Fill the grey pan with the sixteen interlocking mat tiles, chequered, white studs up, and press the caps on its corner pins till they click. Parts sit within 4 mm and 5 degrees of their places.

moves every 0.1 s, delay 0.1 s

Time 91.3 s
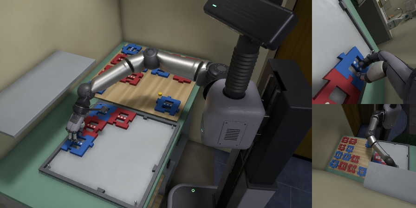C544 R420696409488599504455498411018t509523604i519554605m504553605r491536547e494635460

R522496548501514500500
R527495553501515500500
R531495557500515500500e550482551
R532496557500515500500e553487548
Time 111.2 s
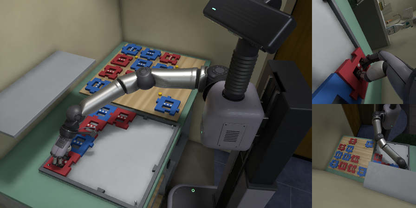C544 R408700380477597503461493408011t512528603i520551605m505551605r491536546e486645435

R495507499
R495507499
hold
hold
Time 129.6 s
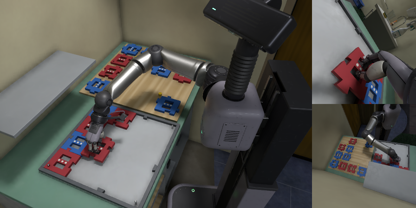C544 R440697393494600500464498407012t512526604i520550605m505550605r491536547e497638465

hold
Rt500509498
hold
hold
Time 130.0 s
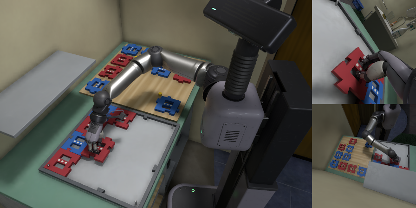C544 R440697393496600499464497407012t512525605i520550605m505550605r491536547e497638465

R499503500t500508498
R499505500i500497499m500495498
R499507500501500501500t500507498m500496498
R498507499
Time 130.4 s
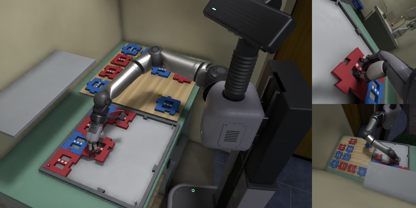C544 R441698393495600499464497407012t512525605i520550605m505550605r491536547e497638465

Rt500506498i499498499
Rt500507498
Rt500508498i499497499
Rt500511497i499495499m500494498
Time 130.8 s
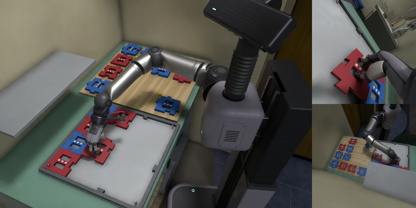C544 R440699393494600500464498407012t512525604i520551605m505550604r491536547e497639465

Rt501512496m500494497
Rt501513496i499494498m500493497
Rt500511497
R499499499i499495498
R498497499500501499500m499494498
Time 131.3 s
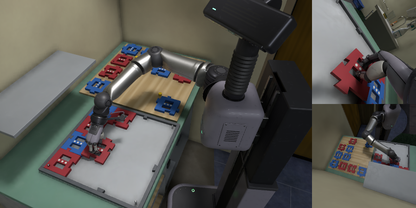C544 R440699393494600500464498407012t512525604i520550605m505549604r491536547e497639465

R497495499499501496500t501511497i500496499
R496495499497500494500t501510497
R496496499496500493500
R497498499496500494500t501509498i499497499m500495498
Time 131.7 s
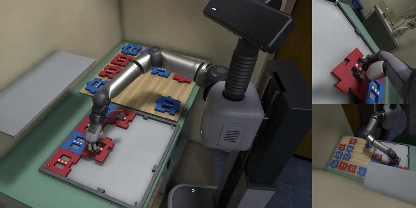C544 R440697393499600497464497407012t512525604i521550605m505549605r491536547e497639464

hold
R498501500t500508498
hold
Rt500507498m500496498
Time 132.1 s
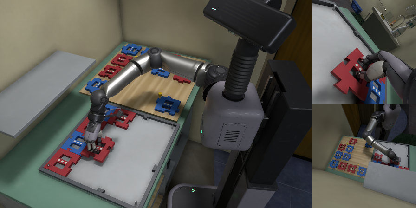C544 R440697393503600495463496407012t512525605i520550605m505550605r491536547e497640464

Ri500498499r500500501
hold
Rt500508498
Rt501510497i499497499m500495498
R499501498i499496499
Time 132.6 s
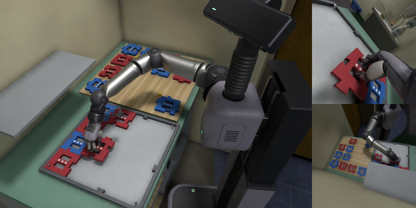C544 R440697393503600495463496407012t512525605i520550605m505550605r491536548e497640464

R499501498500501500500t501511497r500500499
Ri499495499m500494497
hold
hold
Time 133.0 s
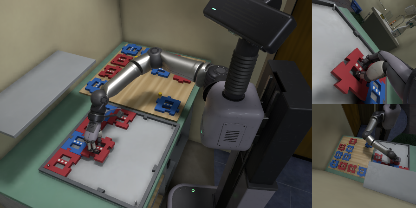C544 R440697393502600495463496407012t512525604i520550605m506550605r491536547e497640464

Rt500509498i500496499m499495498
Ri500497499
Rt500508498
Ri499498499m500496498
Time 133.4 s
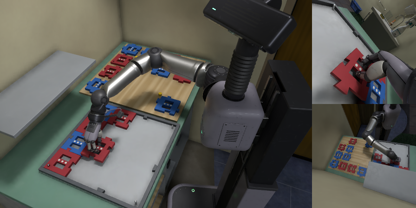C544 R440697393502600495462496407012t512525605i520550605m505549605r491536547e497640464

Rt501507498m500497499r500500501
Rt501506498
Rt501507498
Rt500508498i500497499m500496498
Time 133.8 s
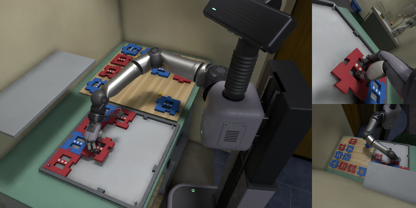C544 R440697393502600495462496407013t512525604i520550605m505550605r491536547e497640464

R497502500t501511498i500496499m500494498
Rt501511497i499495499
R497501500r500500499
Rt500509498i499496499m499495498
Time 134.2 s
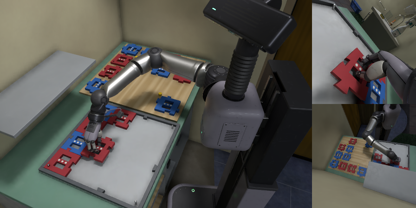C544 R440697393502600495463496407012t512525605i520550605m505550605r491536548e497640464

Rt500506498i500497499m499496498
Rt500505499i500498499m500497499r500500501
Rt500504499m500498499r500499502
Rr500499503
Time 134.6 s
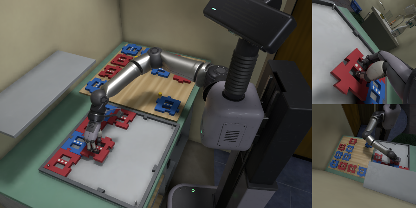C544 R440697393502600495463496407013t512524605i520550605m505550605r491536547e497640464

Ri500499500
R499501499t501506499
R499501498m500497499
Ri499498499
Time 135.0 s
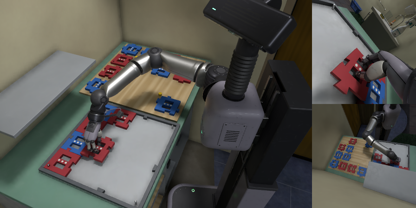C544 R440697393502600495462496407013t512525605i521551606m505550605r491535550e497640464

Rt500505499
R499501499t500504499m500498499r501500501
Rt500503499
Rt500504499r500500501
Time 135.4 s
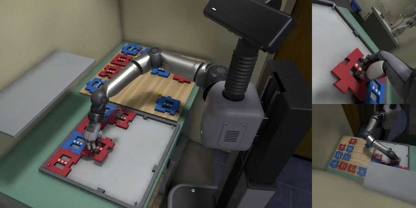C544 R440697393502600495462496407013t512524605i520550605m505550605r492535551e497639464

Rt500505499
R498501499501499500500t500507498i500497499m500497499
Rt500508498r500500499
R498501499500498500500
Rm500496498r500500498
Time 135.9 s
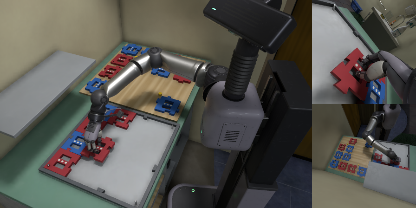C544 R440697393502600496463497407012t512525605i520550605m505550605r491535551e497639464

hold
hold
hold
hold
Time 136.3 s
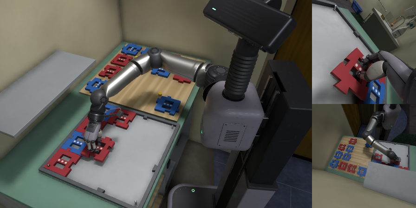C544 R440697393502600495464496407012t512525605i520550605m505550605r491536549e497640464

Rt501508498r500501500
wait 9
R498501500
hold
hold
hold
R498502500
hold
hold
hold
R499502499
R499503499
R499506499
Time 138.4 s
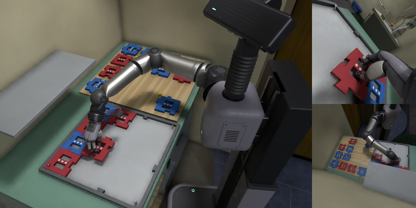C544 R440697393502600495464496407012t512525605i520550605m505550605r491536549e497640464

R498509499
R498509499
hold
hold
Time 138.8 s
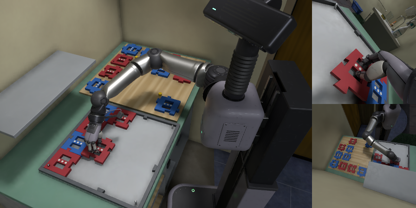C544 R440699393502600495464496407012t512525605i520550605m505550605r491536549e497641464

R498502500m500496499r500500499
Rt501509498
hold
Rt500508498m499495498
Rt500507498
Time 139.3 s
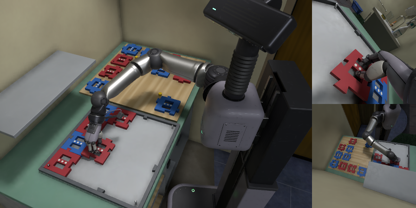C544 R440699393502600495464496407012t513525605i520551605m505550605r491536548e497641464

R498501499t500506498m500496498
R499501498r500500501
hold
Rt501509497m500495498
Rt501511497i499496499r500500499
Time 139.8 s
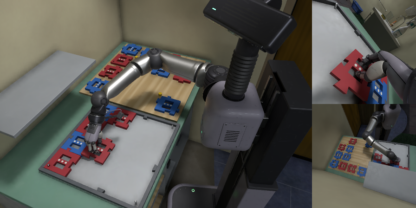C544 R440699393502600495464496407012t512525604i520550605m505549605r491536549e497641464

Rt501512497i499495499m499494498
Rt501513497
Rt501512497r500500499
R498502499t500510497
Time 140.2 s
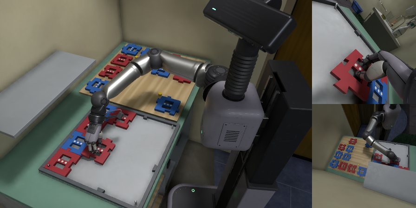C544 R441699393502600495464496407012t513526605i520550606m505549605r491536548e497641464

R497502498t500508498i499496499m500495498
Rt500506498i500497499m500496498
Rt500505499i500498499m500497499r500500501
Rt500504499m500498499r500499502
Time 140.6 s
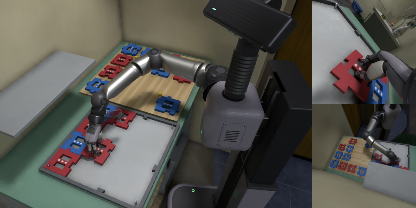C544 R440699393502600495464496407012t513525605i520550606m505549605r491536547e496641464

Rt500505499r500499503
Rt500506498
Rt500507498i499497499
Rt500508498m500497499
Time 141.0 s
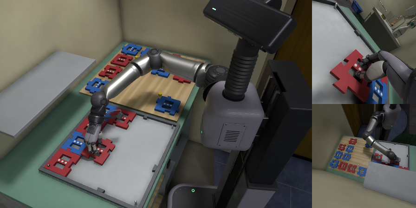C544 R440699393502600495464496407013t513525605i521550605m505549605r491535550e496641464

R498501499500498500500t500510498i499496499m500496499r500501499
R499501498500496500500t500511497i499495499m500495498r500501498
hold
Rt500509498r500501498
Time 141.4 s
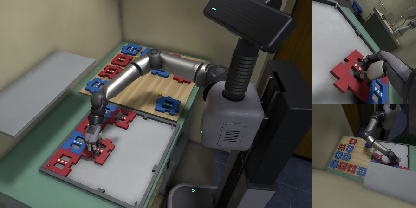C544 R440699393502600495466496406012t513525605i520550606m505550605r491536549e496641464

R498501499t500507498i500496498m500496498r500500499
Rt500506499i500497499m500497499
Rt500505499i500498499r500499501
Rr500499502
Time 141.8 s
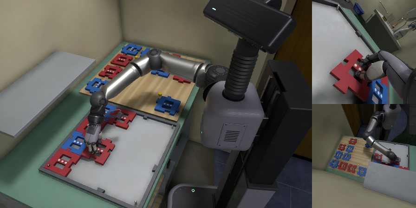C544 R440699393502600495467496406012t512525605i521550605m506549605r491536548e496641463

R498501499501500498500t500504499m500498499r500499503e504500508
R497501499501500495500i499498500
R496500499502500493500r500500502
R495500499502500492500
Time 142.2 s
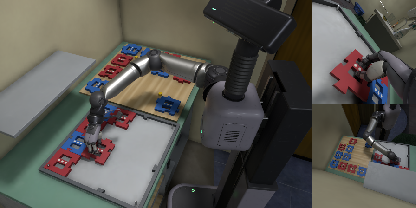C544 R440699393505600496467497406013t512524605i520550606m506550605r491535551e495642462

R496500499501500493500r500500501
R497501499501500495500t500503499
Rm499499499r500499501
Ri500499499
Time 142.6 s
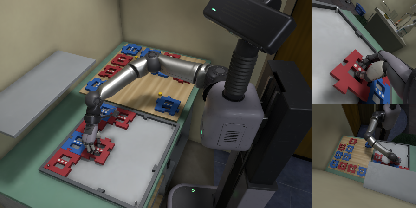C544 R440698393512599497467501405013t512524605i520550606m506550605r491535552e494642460

Rt500505499i500498499m500498500r500500501
Rt500508498i500497499m500497499
Rt501511497i499495498m500495498r500501498
hold
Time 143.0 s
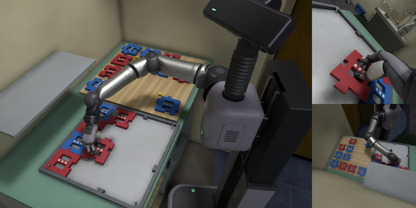C544 R440698393513599497467502406013t512525605i520550606m505550605r491534553e494642460

R499501499500501500500t501509498i499496499
R500502499500502500500r500500498
R500502500t501510498
R499502500500502500500t501509498r500501498
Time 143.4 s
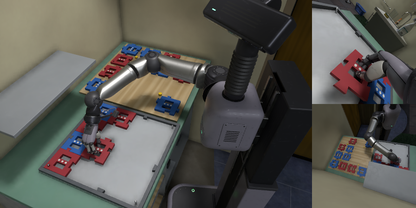C544 R440699393513599497466502406012t512525605i520550606m505550605r491535550e494642460

R498501500500502500500t500507498m500496499r500501498
R498501500500502500500t500506498i500497499m500497499r500500499
Rt500505499i500498499r500500501
Rt500504499m500498499r500499502
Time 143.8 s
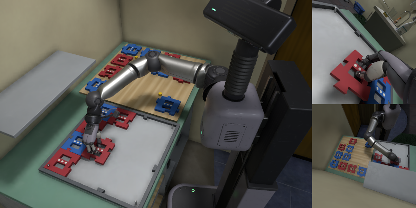C544 R440699393512599497464501407012t512525605i520550606m506550605r491536548e495642461

Rr500499503
Rt501505499
Rt501506499m499497499
Rt501507499
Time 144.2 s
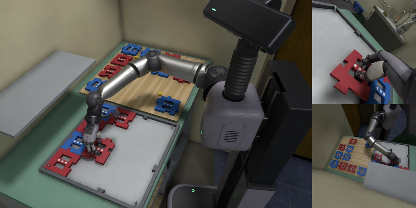C544 R440699393512599497464501407013t512525605i521550605m506550605r491534551e495641461

Rt501507498i499497499r500500499
R498502499500501499500t501506498
Rt500505499i499497500
R498502500500502500500
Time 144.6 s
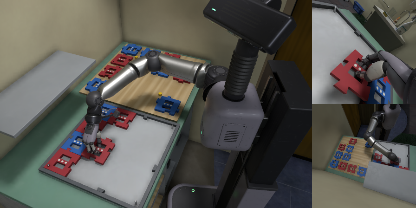C544 R440699393513599497464501407013t512525605i520550605m505550605r491534550e495642461

R498502500t501507498i500496499m500496498
R498502501500502500500t501506499i500497499m500497499
Rt501504499i500498499
R498501500m500498499r500500501
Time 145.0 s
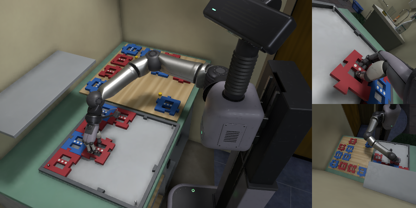C544 R440699393512599496462501408013t512525605i521550606m505550605r491534550e495641461

Rt500503499i499499499
Rr500500502
Rt501503499
Rt501507499i500497500m500497499
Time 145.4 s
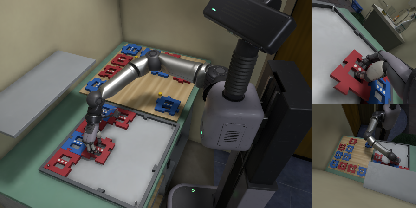C544 R440699393513599496461501408013t512524605i520550605m505550605r491534552e495641461

Rt502510498i500496499m500495498r500500499
Rt502511497i499495499r500500498
Rt501508498i499496499
R498502498499500499500t501506498i499497499m500496498r500500498
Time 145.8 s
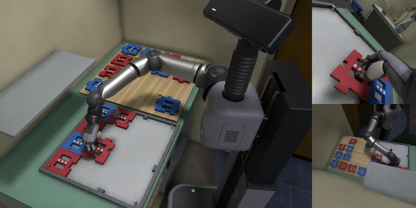C544 R440699393513599496461501408012t512526605i520550606m505550605r491534551e495641461

R498502498498500498500t501504499i500498499m500497499r500501499
R498503498497499498500t501504499
R497504500496499497500r500500501
R497505500496499497500
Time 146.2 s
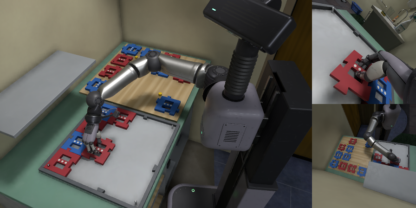C544 R440699393514599493462499408013t512524605i520550605m505550605r491535550e495643461

Rt500506499
hold
R498502499
Rt501505499
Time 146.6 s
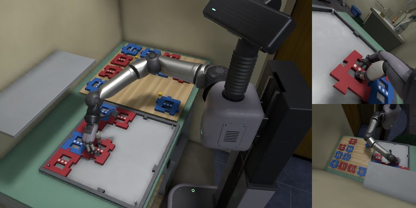C544 R440700393516598491462498407013t512525605i520550605m505550605r491535550e495644461

Rr500500501
Rt500504499i500499500m500498499
R498503499t500503499r500500501
R498504499r500499501
R498506499r500499502
R497507500t500505499i499498499
Rt501506498r500501500
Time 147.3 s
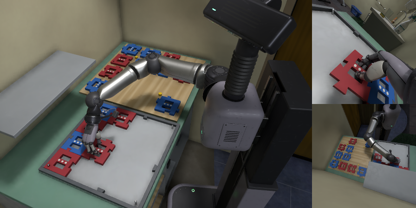C544 R440701393516598491462498407013t512524605i520550606m506550605r491534553e495645461

Rt501507498r500501499
R498504499t501508498i500498499m499497499r500501498
Rt501511497i499496499m499495498r500500498
Rt501512497i499495499r500500498
Rt501513497m500495498r500500498
Rt499496500i500504500m500503500
Rt498491499i500506500m500505500
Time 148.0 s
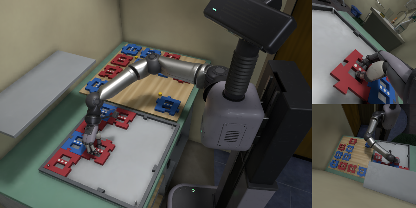C544 R440701393516598491462497407012t513525605i520550605m505549605r491535550e495645461

Rt498487499m500507500
Rt498493500m500508501
Rt500501500i500499500m500509502
Rt501505501m501510503
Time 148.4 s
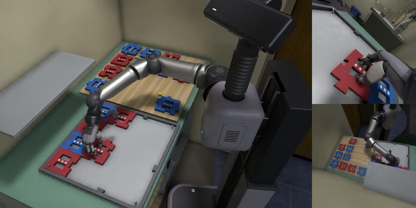C544 R440701393516598491462497407023t511518604i520555605m505550604r491535549e495645461

Rt501507501
Rt502507501m500506503
Rt500501500m500504503
Rt499498500m499502503
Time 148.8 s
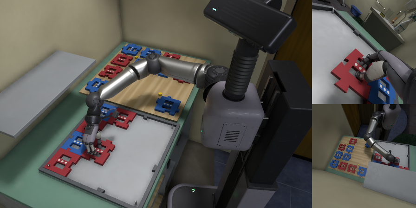C544 R440701393516598490462497407016t512524605i520554605m505552605r491535549e495645461

Rm499501502
Rt499498500m499501501
Rm500501499
Rm501503499
Rm501505499
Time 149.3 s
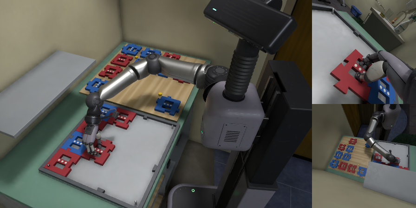C544 R440701393516598490462497407018t511521605i520554605m505550605r491535549e495645461

R498503499m501505499
R498501498
R498498498m500505501
R498495497m500504503
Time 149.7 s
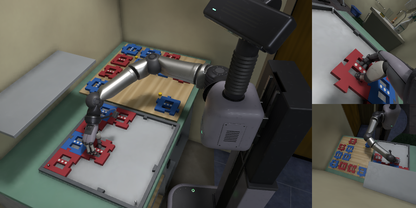C544 R440701393516598491462497407019t511521605i520554605m506553603r491535549e495645461

R498492498m499500502
R499490499m499497501
R497490502500502500500t500499500i499500500m498497500
R495492506500505500500i498500500m499498500
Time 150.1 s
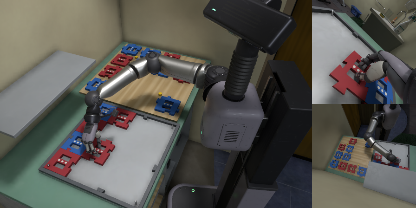C544 R440697393516598491462498408019t511521605i519554605m504553606r491535549e495643461

R491494511500510500500
R489495516500514501500
R486495521501518501500e515491523
R484496526501520502500e517488524
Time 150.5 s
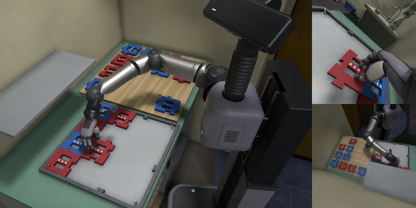C544 R437695397514598489450497414020t511520605i518554605m504551606r491535549e497640465

R482496530502522502500e518488524
R482496534502523502500
R482496537502524501500
R483498539501524501500
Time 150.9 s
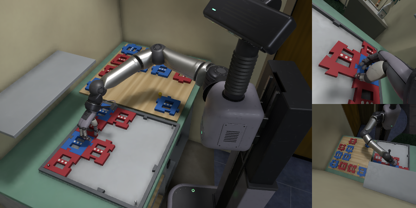C544 R432693408509599488430498429020t511520605i518554605m504551606r491535549e501637470

R485499539502524501500
R487500540502524501500
R489500541502524501500
R490500542502523501500e521490520
